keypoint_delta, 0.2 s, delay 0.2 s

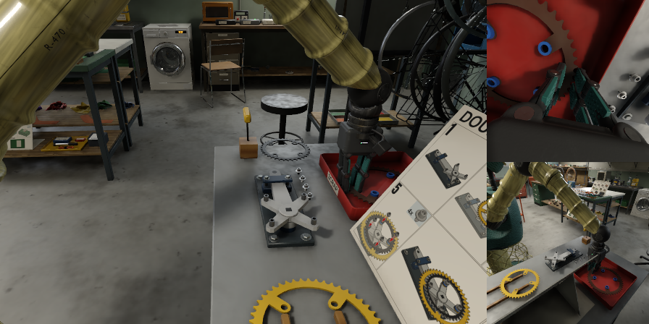R 261 410 644, 0 100 0, -100 0 -7, 19. Base. Camera 1312, 0 48 87, 100 0 0

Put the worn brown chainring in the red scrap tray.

R499499500516500501487500499 B500500500
